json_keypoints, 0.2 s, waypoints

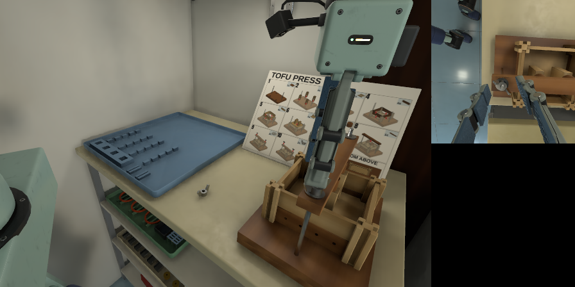R 440 -87 227, 1 0 -100, 77 64 1, 49. Base. Camera 189 -236 382, 45 77 -46, 87 -50 2
{"arm": {"points": [438.4, -87.8, 347.2, 413.0, -109.3, 226.8, 466.3, -65.1, 227.6]}, "base": [0.0, 0.0, 0.000]}

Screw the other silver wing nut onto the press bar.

{"arm": {"points": [430.1, -48.5, 344.3, 411.8, -69.0, 224.1, 450.0, -27.2, 224.4]}, "base": [0.0, 0.2, 0.000]}
